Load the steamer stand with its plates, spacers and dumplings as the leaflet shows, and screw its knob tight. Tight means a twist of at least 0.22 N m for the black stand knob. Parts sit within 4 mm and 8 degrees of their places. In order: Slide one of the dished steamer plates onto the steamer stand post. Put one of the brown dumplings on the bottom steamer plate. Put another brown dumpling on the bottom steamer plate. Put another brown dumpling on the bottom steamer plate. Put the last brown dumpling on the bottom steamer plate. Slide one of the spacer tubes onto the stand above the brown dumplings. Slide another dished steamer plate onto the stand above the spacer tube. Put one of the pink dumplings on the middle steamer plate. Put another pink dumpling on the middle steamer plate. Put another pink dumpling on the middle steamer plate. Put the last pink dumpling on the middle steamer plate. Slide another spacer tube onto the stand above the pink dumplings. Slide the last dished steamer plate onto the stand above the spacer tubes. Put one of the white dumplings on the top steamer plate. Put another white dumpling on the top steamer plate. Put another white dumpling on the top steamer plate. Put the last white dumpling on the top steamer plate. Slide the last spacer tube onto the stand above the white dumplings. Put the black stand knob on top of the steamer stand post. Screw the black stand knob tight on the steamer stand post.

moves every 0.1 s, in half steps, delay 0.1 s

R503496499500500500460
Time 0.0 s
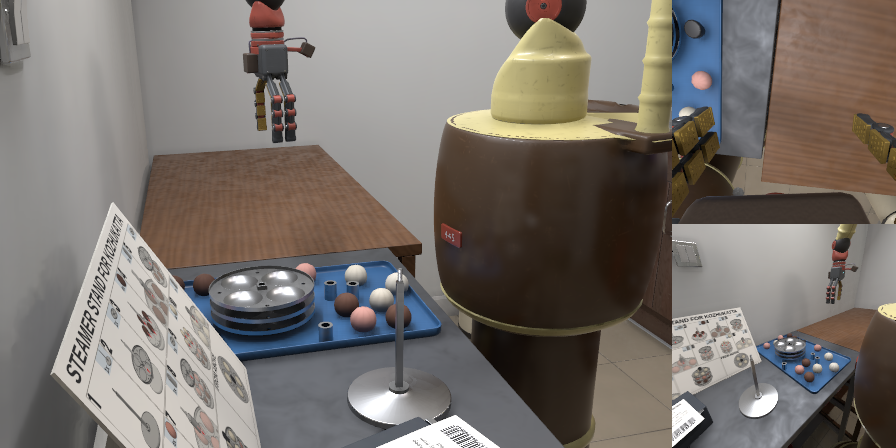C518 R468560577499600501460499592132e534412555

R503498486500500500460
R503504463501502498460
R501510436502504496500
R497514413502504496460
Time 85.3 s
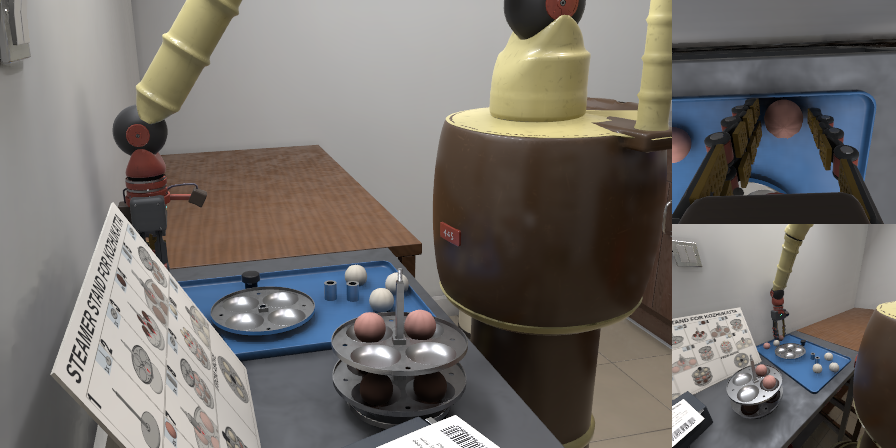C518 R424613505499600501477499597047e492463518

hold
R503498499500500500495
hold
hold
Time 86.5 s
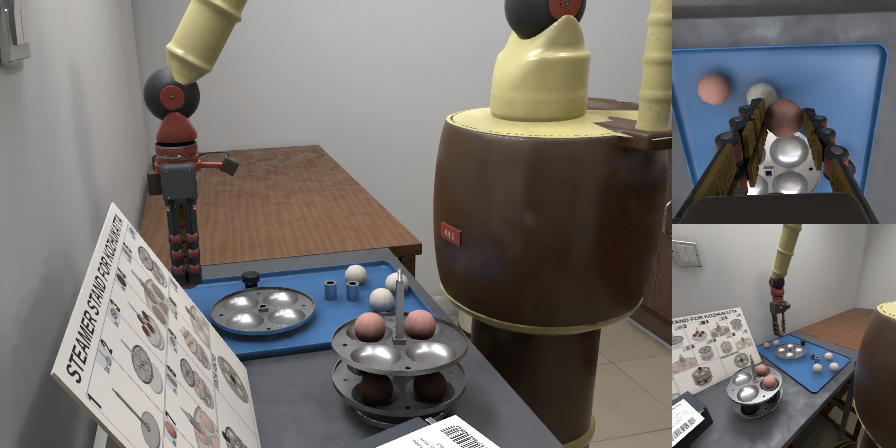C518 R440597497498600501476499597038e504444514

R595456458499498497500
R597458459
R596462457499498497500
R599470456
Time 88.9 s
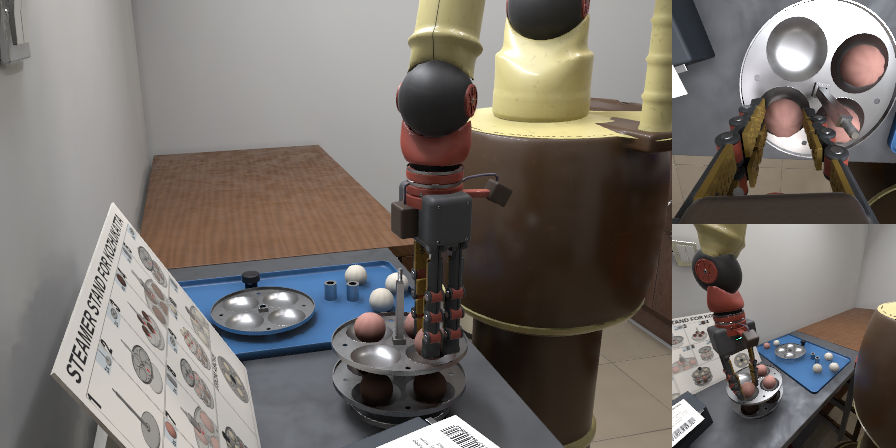C518 R528593429500600501469499595038e552431471

hold
hold
hold
hold
R500496504
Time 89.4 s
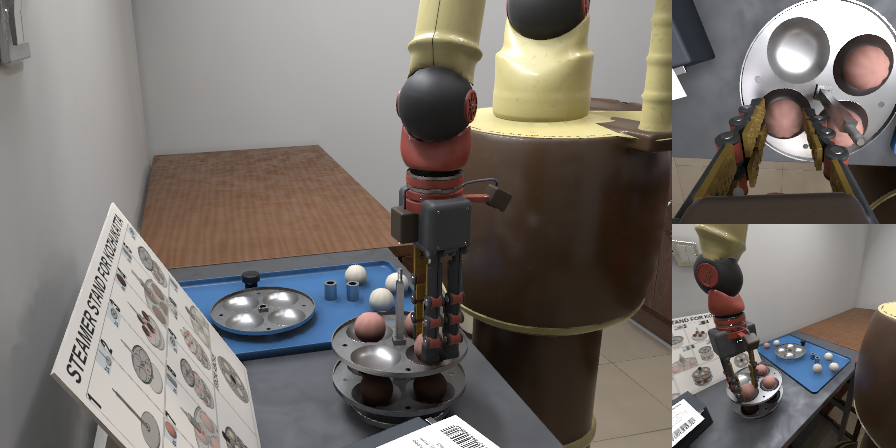C518 R528594429499600501469499595038e552432471

hold
hold
hold
R501500503
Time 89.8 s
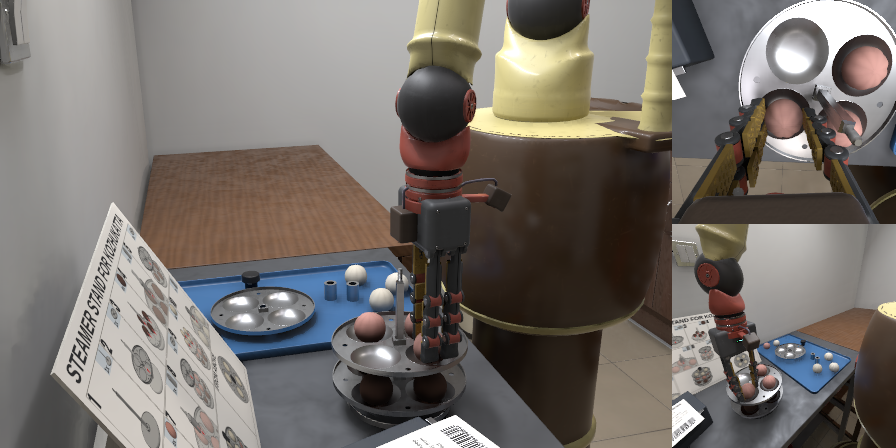C518 R527594429499600501469499595038e552432471

R502502501500500500514
R502502501500500500510
hold
R501496503
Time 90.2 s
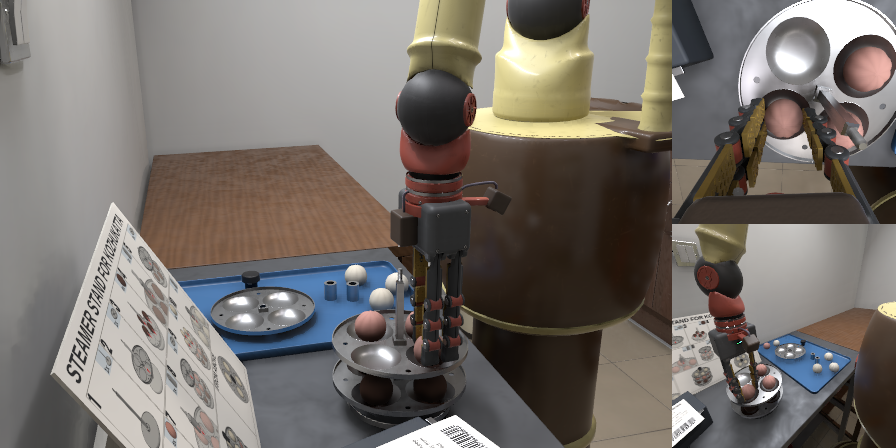C518 R528595429500600501469499595041e551432470

hold
hold
hold
hold
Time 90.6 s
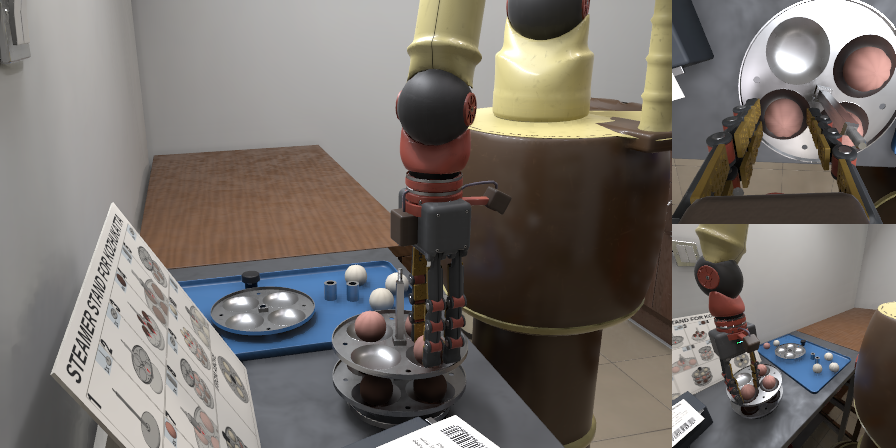C518 R528595429499600501469499595049e552432470

R501494503
R502474501
R501450503499500502505
R497426514499498502500
R495412529500496500500
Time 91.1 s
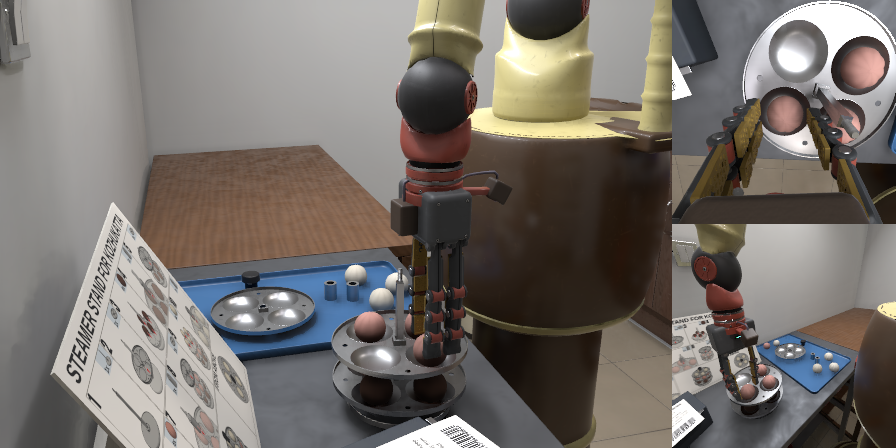C518 R527590429499600500469499595049e553429473

R479408541501494498500
R461416550501494498500
R438434552503494499500
R423456551502492501500
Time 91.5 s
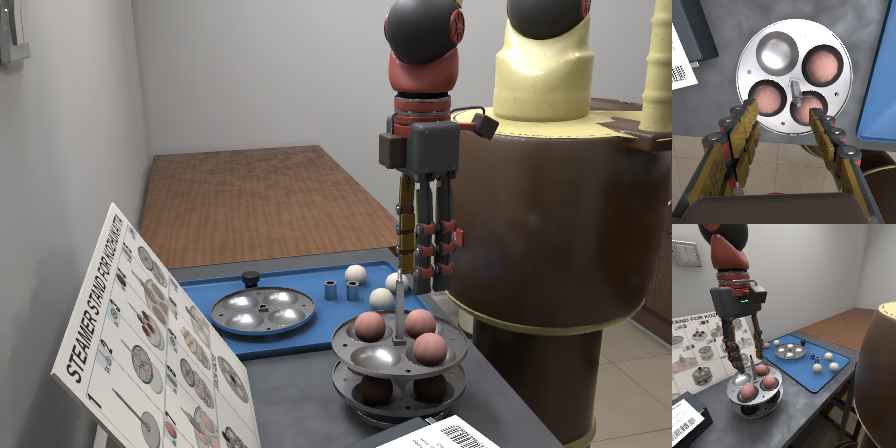C518 R523572436499600500465500594054e556416486

R411480547502492501500
R406498544502494501500
R404510543502494501500
R405518546502494501500
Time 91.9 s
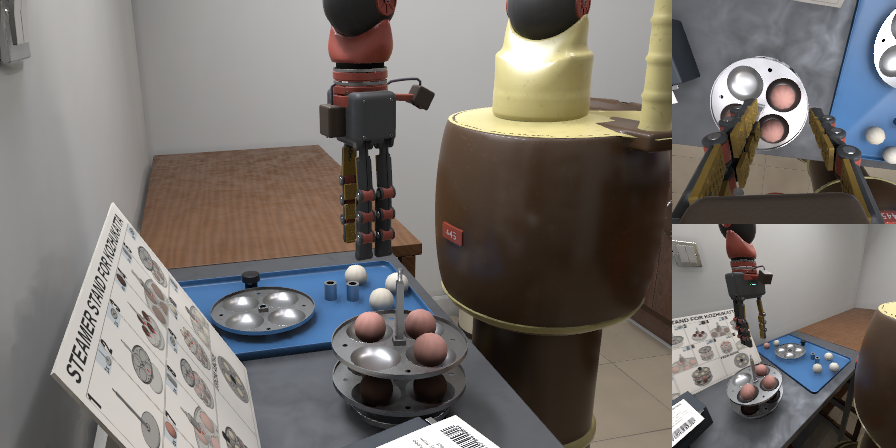C518 R505567445499600500460500592054e549415493

R409522548502494501500
R409528551501494503500
R412530550501494503500
R413532548501492503500
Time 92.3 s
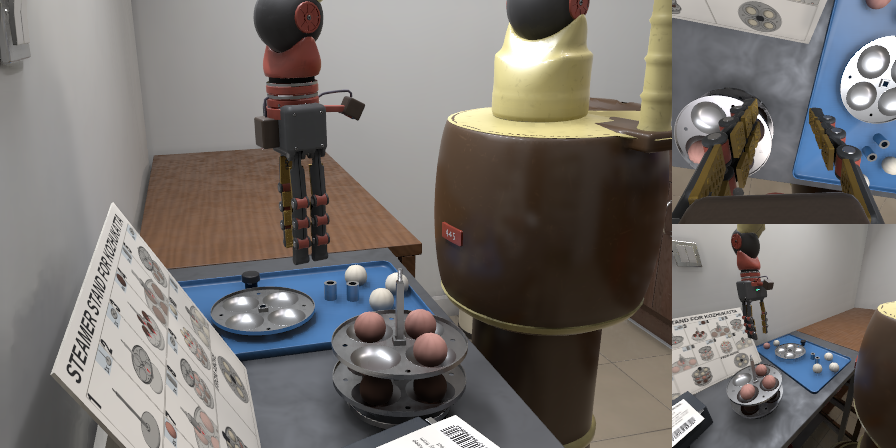C518 R485572454500600500456500590054e537420495

R412532545501492503500
R411536547499494502500
R412540545499494502500
R413544543501494503500
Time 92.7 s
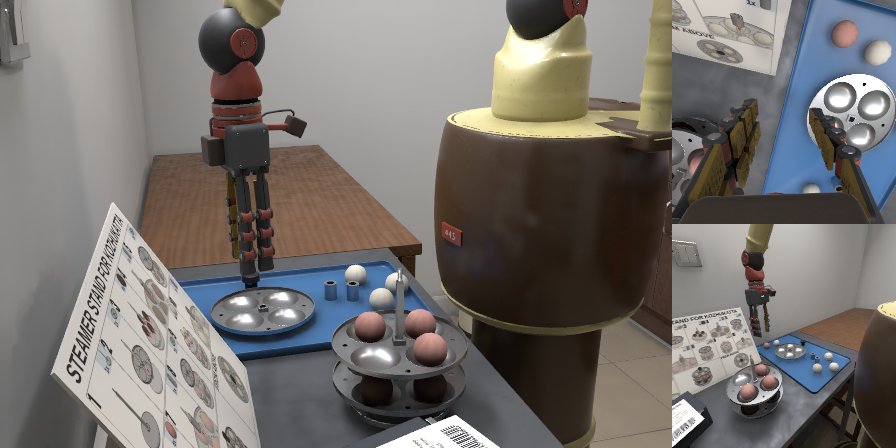C518 R466579463500600500452500588054e524429498

R415548540501494503500
R418552537501494503500
R427560533501492503500
R437566527
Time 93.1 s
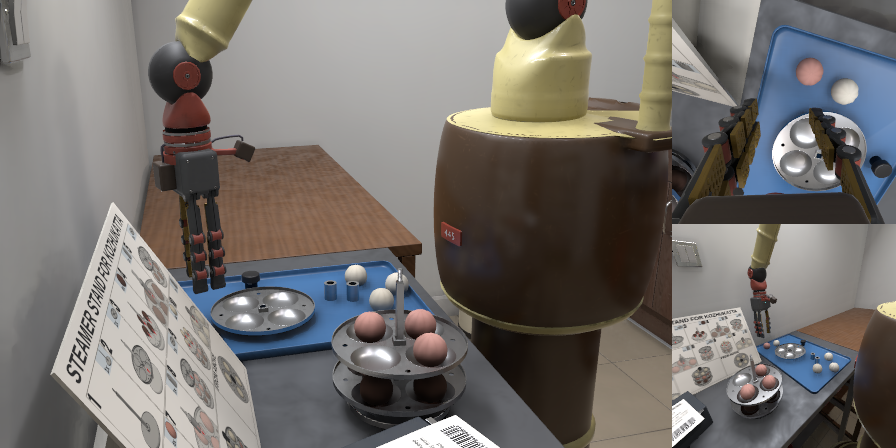C518 R448590471500600500448500585054e510440500

R458560517499496502500
R479548510
R496526504
R501508503
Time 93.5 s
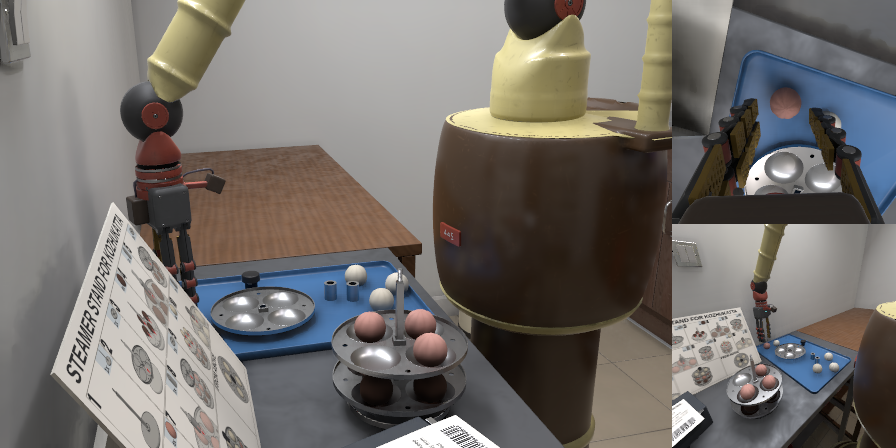C518 R438602474500600500445500584054e502453501

hold
hold
hold
hold
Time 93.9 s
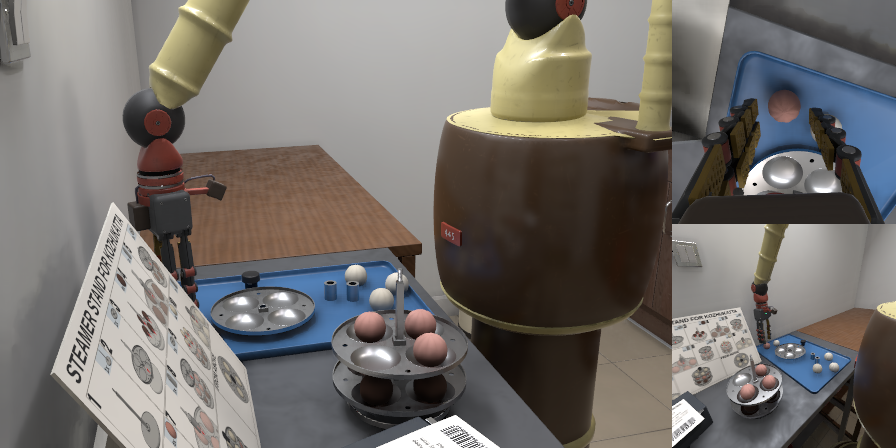C518 R438604474499600500445499583054e502454501

R501518503
R503536504
R504544502
R498532499499500502482
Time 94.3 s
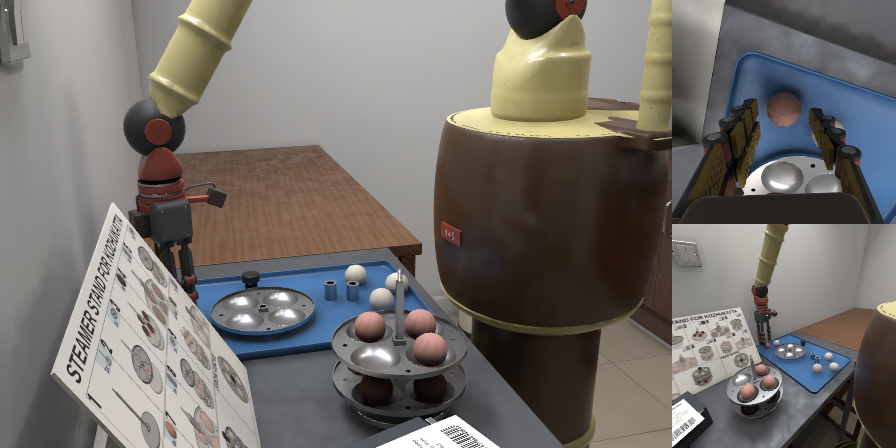C518 R438608475500600500445499584054e500457500

R501516503
R503502504
R503496504
hold
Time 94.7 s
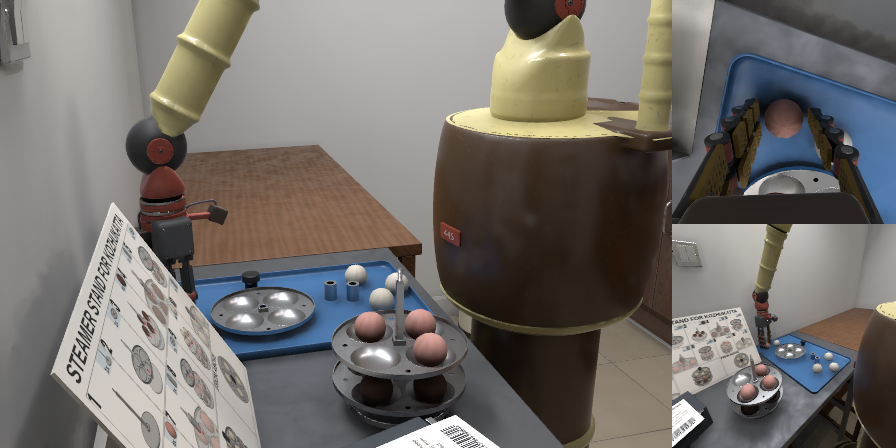C518 R438613474499600500445499584048e499460500

hold
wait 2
R502498501500500500495
hold
hold
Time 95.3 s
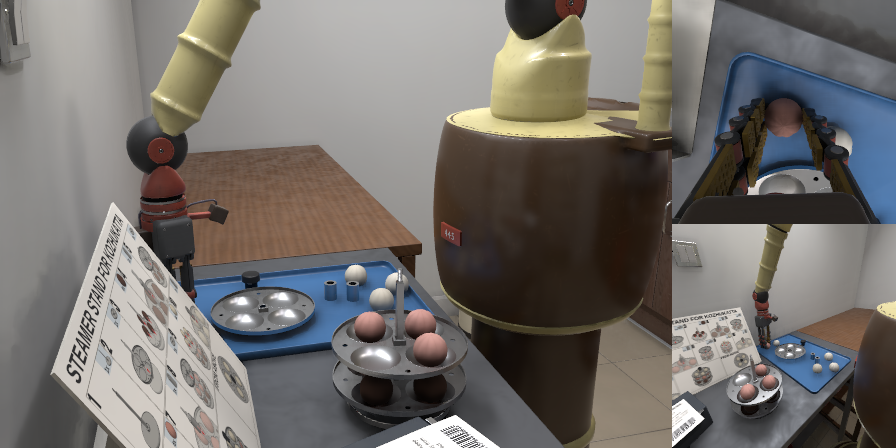C518 R438613475499600500445499583039e499460499

R502474501
R507448499
R525422495
R547414490
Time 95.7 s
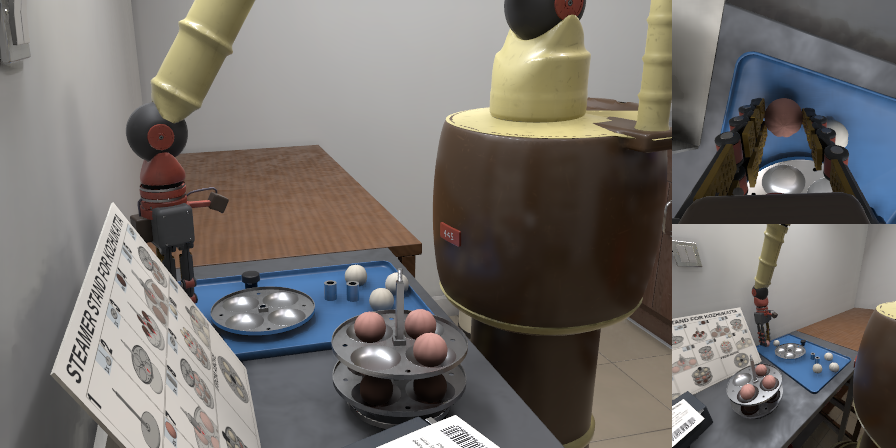C518 R439606474499600500445499584038e501456500

R568422481
R585438474
R593454466
R591460457501500498500
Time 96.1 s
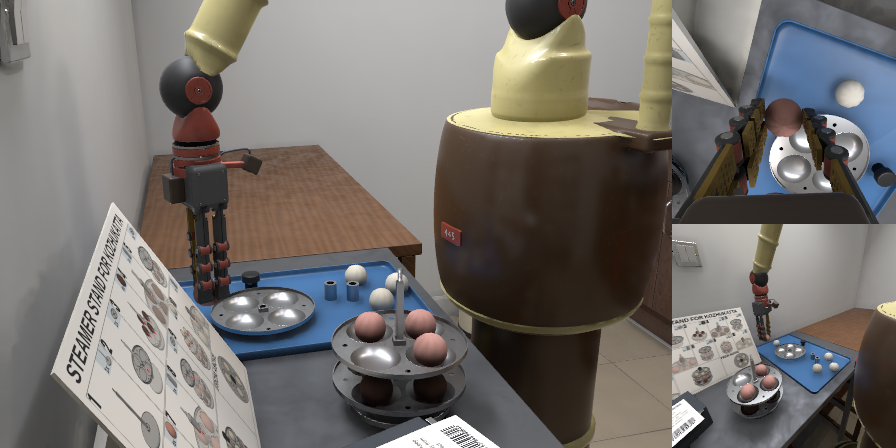C518 R454592470498600500445499584038e512441499

R591468449
R587474443
R583474437
R583474432
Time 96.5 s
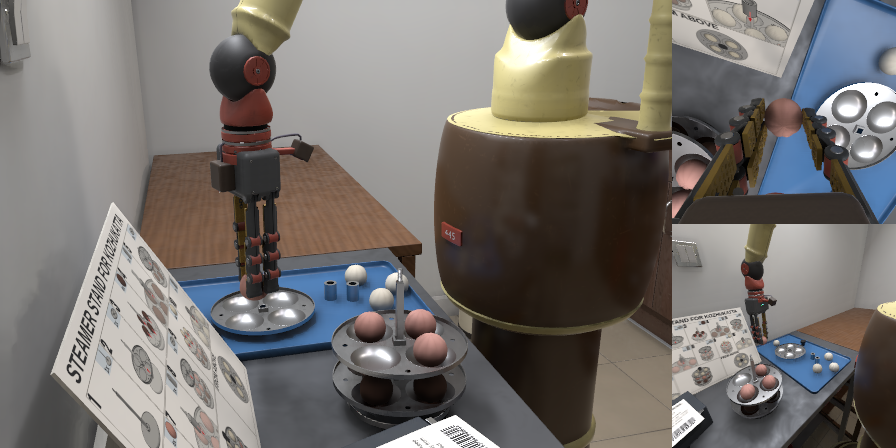C518 R473586458498600501445498584038e524432494

R583474432
R585476433
R585482433
R586492436
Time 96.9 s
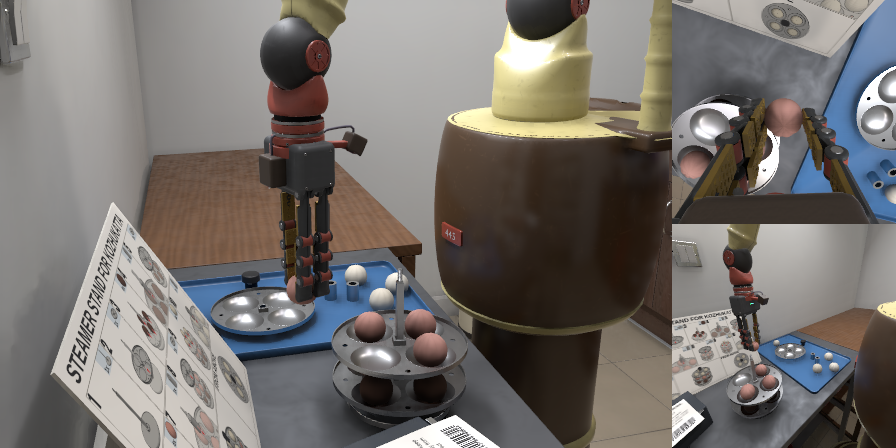C518 R491581444498600501445498584038e535427487

R583510437
R579530441
R561546455
R540552469
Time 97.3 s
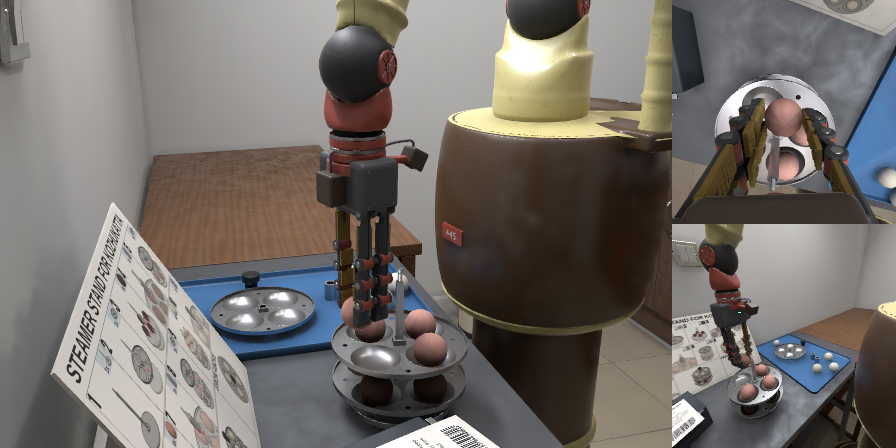C518 R508585431498600501445498584038e544428478

R519546485
R506534496
R501516503
hold
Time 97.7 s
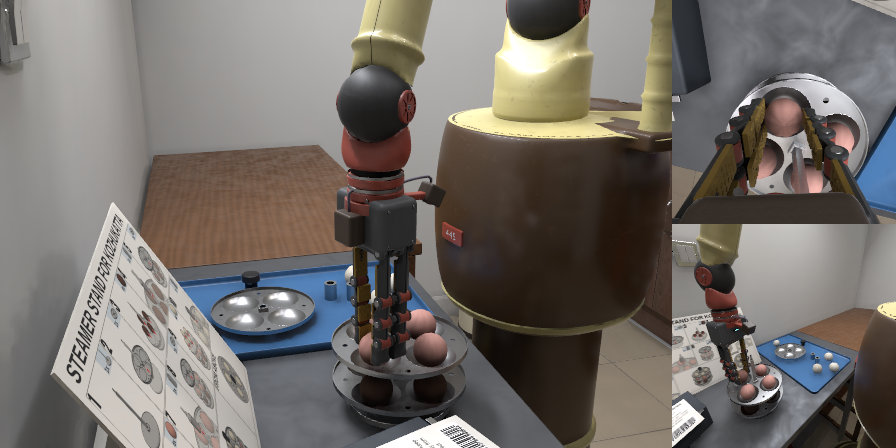C518 R511594428499600501445499583038e543434472

hold
hold
R499500502
R499502502500500500514
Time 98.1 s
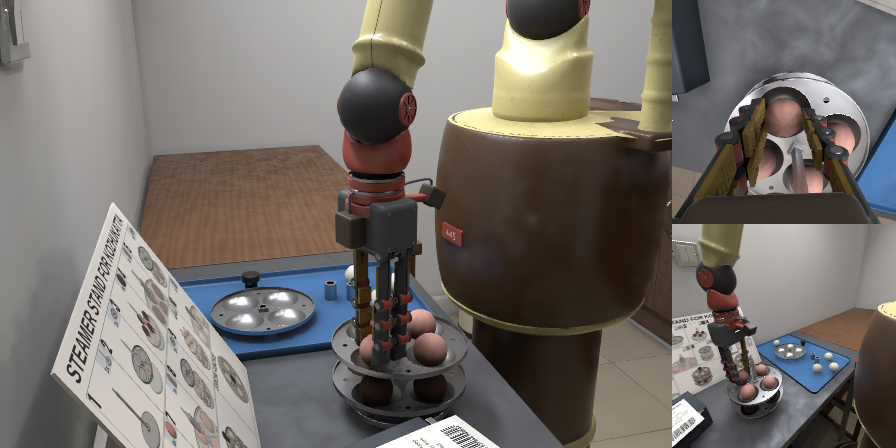C518 R511595428499600501445499584038e543435472

R499500502500500500510
hold
hold
hold
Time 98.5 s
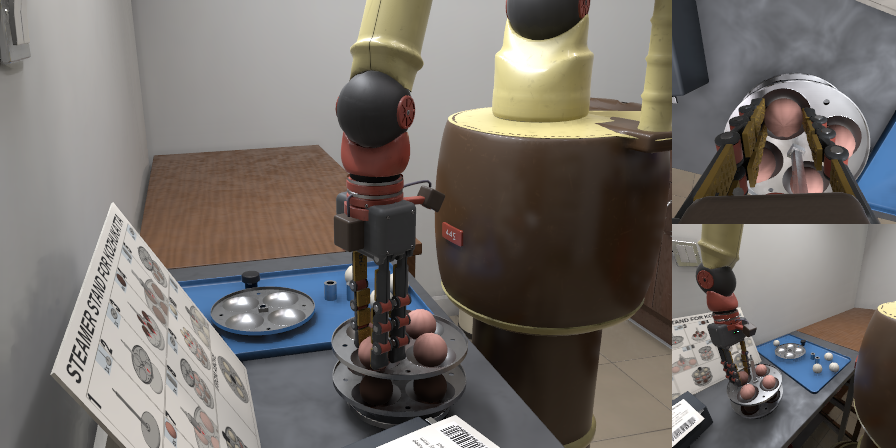C518 R511595428499600501445499584039e543435472

hold
hold
hold
R501494503
R501476503
